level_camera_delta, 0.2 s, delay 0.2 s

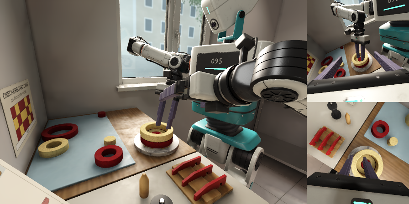R 48 245 541, -21 94 -27, -80 0 61, 40. L 96 106 413, -27 38 88, 96 19 21, 128. Base. Camera 1209, 1 26 96, 100 -2 0

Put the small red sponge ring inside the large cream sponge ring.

R410495463501502499580 L500500500 B500500500
